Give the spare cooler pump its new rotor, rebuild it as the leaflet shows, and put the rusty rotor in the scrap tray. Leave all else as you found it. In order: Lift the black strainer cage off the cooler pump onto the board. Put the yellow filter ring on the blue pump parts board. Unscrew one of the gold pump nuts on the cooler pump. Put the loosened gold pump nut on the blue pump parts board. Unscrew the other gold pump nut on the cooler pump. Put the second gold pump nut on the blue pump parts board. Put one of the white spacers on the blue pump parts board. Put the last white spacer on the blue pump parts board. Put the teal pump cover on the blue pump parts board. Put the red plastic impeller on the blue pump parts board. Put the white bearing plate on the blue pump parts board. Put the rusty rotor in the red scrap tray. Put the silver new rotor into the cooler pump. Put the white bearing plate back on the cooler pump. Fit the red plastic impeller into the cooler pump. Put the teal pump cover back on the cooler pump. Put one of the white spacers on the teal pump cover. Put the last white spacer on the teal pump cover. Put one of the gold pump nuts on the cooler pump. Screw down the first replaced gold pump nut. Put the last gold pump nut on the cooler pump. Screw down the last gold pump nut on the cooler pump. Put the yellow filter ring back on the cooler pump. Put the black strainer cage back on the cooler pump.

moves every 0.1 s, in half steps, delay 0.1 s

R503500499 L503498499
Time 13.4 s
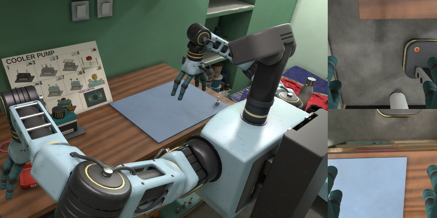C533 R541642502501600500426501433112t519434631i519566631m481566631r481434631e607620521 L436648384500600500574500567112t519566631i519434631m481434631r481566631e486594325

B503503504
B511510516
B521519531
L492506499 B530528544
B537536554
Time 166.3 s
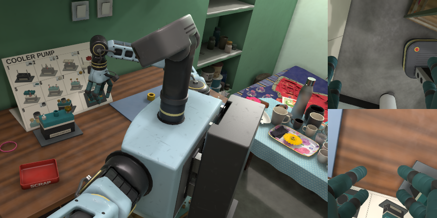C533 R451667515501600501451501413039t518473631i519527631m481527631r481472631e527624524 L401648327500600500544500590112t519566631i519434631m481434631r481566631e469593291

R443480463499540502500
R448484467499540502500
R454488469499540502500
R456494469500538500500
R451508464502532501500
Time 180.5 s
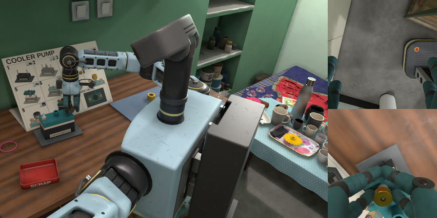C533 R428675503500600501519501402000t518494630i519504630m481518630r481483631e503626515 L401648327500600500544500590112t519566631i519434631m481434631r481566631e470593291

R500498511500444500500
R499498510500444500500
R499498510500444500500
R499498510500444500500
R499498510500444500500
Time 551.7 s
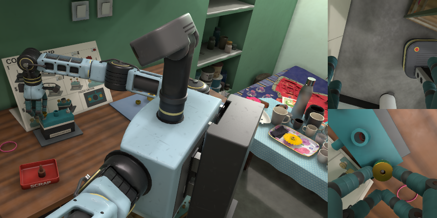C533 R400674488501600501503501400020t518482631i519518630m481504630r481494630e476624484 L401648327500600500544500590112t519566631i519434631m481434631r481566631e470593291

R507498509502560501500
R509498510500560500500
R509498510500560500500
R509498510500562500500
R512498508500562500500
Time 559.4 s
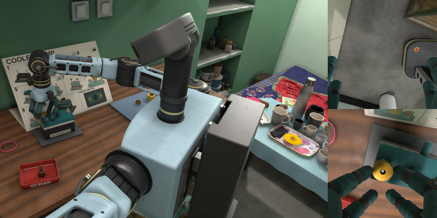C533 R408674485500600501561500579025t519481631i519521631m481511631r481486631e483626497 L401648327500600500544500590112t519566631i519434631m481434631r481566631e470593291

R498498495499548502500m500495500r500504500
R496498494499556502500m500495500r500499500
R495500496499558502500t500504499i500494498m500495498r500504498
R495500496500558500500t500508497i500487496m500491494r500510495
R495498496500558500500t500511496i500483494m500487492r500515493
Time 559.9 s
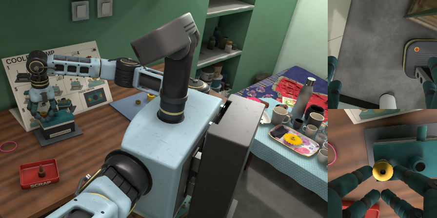C533 R406674484499600500584500554024t519481631i519521631m481505631r481489631e482626496 L401648327500600500544500590112t519566631i519434631m481434631r481566631e470593291

R494498498500558500500
R494498498500558500500t500510497
R494498500501556503500
R494498500501556503500
R494498500499558502500
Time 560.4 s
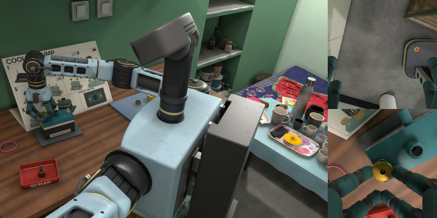C533 R404674483500600501600500508019t518483630i519518630m481504629r481492629e480626493 L401648327500600500544500590112t519566631i519434631m481434631r481566631e470593291

R493498502500558500500
R493498502500558500500
R495498502500558500500
R494498504502558501500
R496498505502558501500
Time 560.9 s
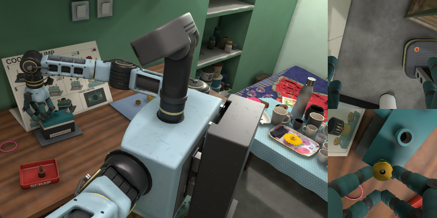C533 R402674483500600501593500464019t518483630i519518630m481504629r481492629e479626490 L401648327500600500544500590112t519566631i519434631m481434631r481566631e470593291

R496498505501558503500
R496498505499558502500
R497498508499558502500
R497498508500558500500
R497498508500558500500
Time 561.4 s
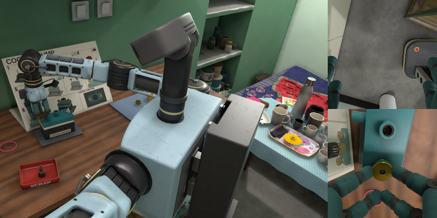C533 R401674485500600501568501426019t518483630i519518630m481504629r481492629e477625487 L401648327500600500544500590112t519566631i519434631m481434631r481566631e470593291

R499498508500558500500
R499498508500556500500
R501498509502556501500
R501498509502558501500
R503498510501558503500
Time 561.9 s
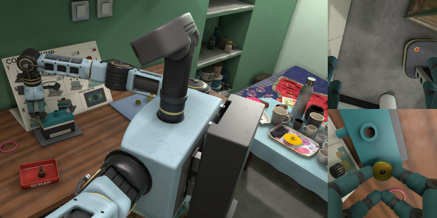C533 R400674487500600501529501404019t518483630i519518630m481504629r481492629e476624484 L401648327500600500544500590112t519566631i519434631m481434631r481566631e470593291

R503498510499558502500
R505498510499558502500
R506498508500558500500
R506498508500558500500
R507498509500558500500
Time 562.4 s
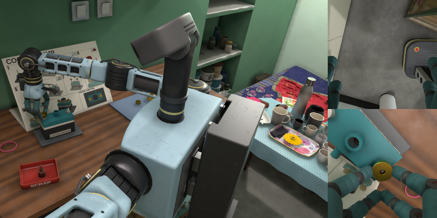C533 R400674489500600501484501401019t518483630i519518630m481504629r481492629e476624485 L401648327500600500544500590112t519566631i519434631m481434631r481566631e470593291

R508498507500558500500
R508498507500558500500
R510498508500558500500
R510498508499558502500
R511498506499558502500
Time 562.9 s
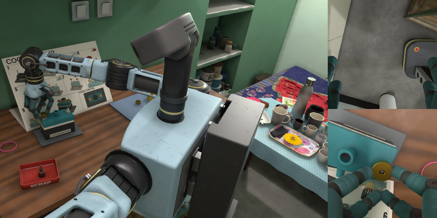C533 R401674490501600501443502418019t518482631i519518630m481504629r481492629e476624485 L401648327500600500544500590112t519566631i519434631m481434631r481566631e470593291

R511498506500558500500
R511498506500556500500
R511498504500548500500
R510498501500536500500
R508498501500522500500
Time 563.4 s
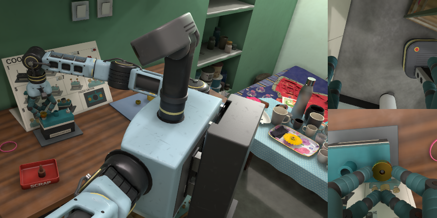C533 R402674492501600501415501448019t518483631i519518630m481504629r481492629e478625489 L401648327500600500544500590112t519566631i519434631m481434631r481566631e470593291

hold
R504498499
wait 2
Rt500508497i499490497m500492496r500509496
Rt500503499i500497499m500497499r500503499
Rt500499500i500501500m500501500r500499500
Rt500497500i500503500m500503500r500497500
Rt500495500i500505500m500505500r500495500
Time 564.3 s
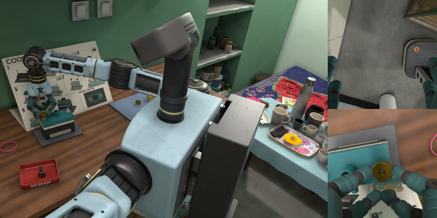C533 R402674492501600501411501454021t518482631i519519630m481505630r481491630e478626489 L401648327500600500544500590112t519566631i519434631m481434631r481566631e470593291

Rt500490500i500511500m500518501r500486501
Rt500492500i500507500m500518501r500486501
Rt500497500i500503500m500515501r500488501
hold
Rm500504500
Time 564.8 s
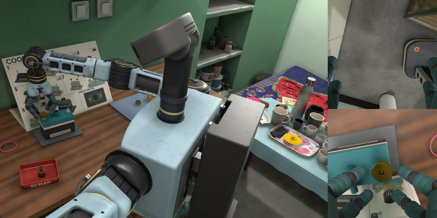C533 R402674491501600501411502454039t518472631i519527631m481522631r481478631e478626489 L401648327500600500544500590112t519566631i519434631m481434631r481566631e470593291

R504498501499496502500
R501498498499480502500
R497500497500458500500
R494500492500428500500r500499500
R491498488500404500500
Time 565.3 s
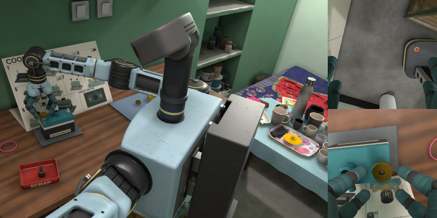C533 R402674491501600501417501444037t518473631i519526631m481526631r481475631e478625489 L401648327500600500544500590112t519566631i519434631m481434631r481566631e470593291

R493498485500390500500
R495498483500386500500
R500500483500384500500
R502500482500384500500
R506500483501384498500
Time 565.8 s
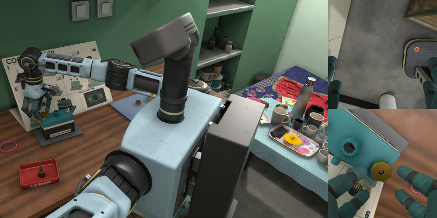C533 R400674488500600501483501401037t518473631i519526631m481526631r481474631e476624485 L401648327500600500544500590112t519566631i519434631m481434631r481566631e470593291

R509498482501384498500
R512498483500384500500e504510512
R514498484500384500500e509512516
R517500487500384500500
R520498490500384500500
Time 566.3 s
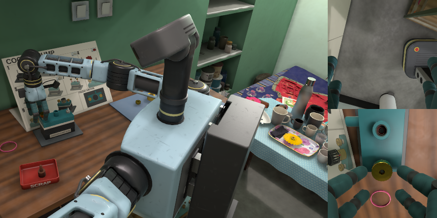C533 R401674485500600501567501426037t518473631i519526631m481526631r481474631e477625487 L401648327500600500544500590112t519566631i519434631m481434631r481566631e470593291

R521500495498384499500
R522498497499384497500
R523498500499384497500
R522498504501384498500
R521500507500384500500
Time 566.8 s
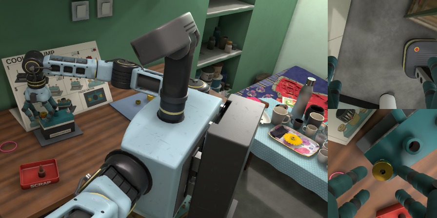C533 R404674483500600501600500507037t518473631i519526631m481526631r481474631e480626492 L401648327500600500544500590112t519566631i519434631m481434631r481566631e470592291

R519500511498386499500
R518500510498404499500
R512498508498426499500
R509498505500456500500
hold
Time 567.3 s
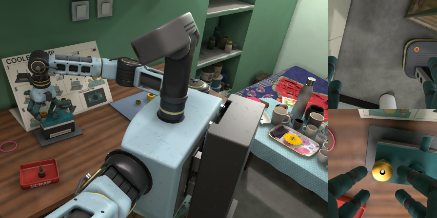C533 R407674485500600500565500576037t518473631i519526631m481526631r481474631e483626497 L401648327500600500544500590112t519566631i519434631m481434631r481566631e470592291

hold
hold
hold
Rt500504500i500496500m500496500r500504500
hold
Rt500504500m500496500r500504500
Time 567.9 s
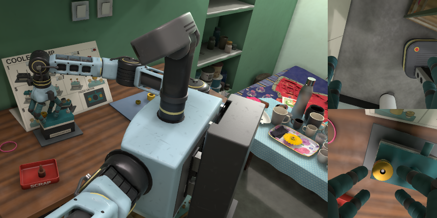C533 R408674485500600500558500581036t518474631i519526631m481525631r481475631e484626497 L401648327500600500544500590112t519566631i519434631m481434631r481566631e470592291

Rt500504500i500496500m500496500r500504500
Rt500504500m500496500r500504500
Rt500504500i500496500m500496500r500504500
Rt500504500i500496500m500496500r500504500
Rt500504500i500501500m500496500r500504500
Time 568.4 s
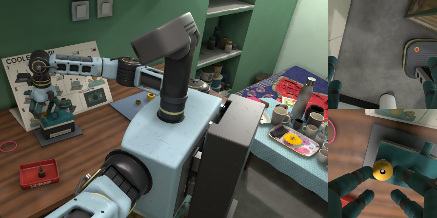C533 R408674485500600500558500581024t518481631i519521631m481519631r481481631e484626497 L401648327500600500544500590112t519566631i519434631m481434631r481566631e470592291

Rt500499500m500496500r500504500
Rm500496500r500504500
R502500501500504500500m500496500r500504500
R500500500500514500500m500496500r500504500
R499500497500528500500m500496500r500504500
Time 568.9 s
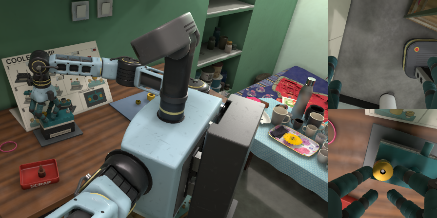C533 R408674485500600500559500580025t518480631i519522631m481513631r481487631e484626497 L401648327500600500544500590112t519566631i519434631m481434631r481566631e470592291

R498498495500544500500m500496500r500504500
R498498495500552500500m500496500r500504500
R498498495500556500500t500501500i500499500m500499500r500501500
R496500494499558502500t500505499i500493499m500495498r500505498
R495500496499558502500t500510497i500486496m500489495r500511495
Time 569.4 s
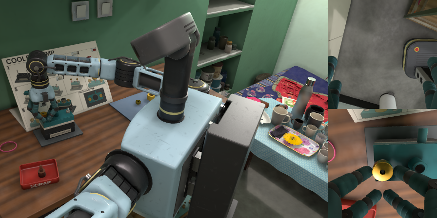C533 R406674484500600500584500555025t518480631i519522631m481509631r481491631e482626496 L401648327500600500544500590112t519566631i519434631m481434631r481566631e470592291

R494498498500558500500t500511496i500484495m500486493r500514493
R494498498500558500500
R494498498502558501500t501510497i500486495m500488494r500512494
R494498500501558503500
R494498500501558503500
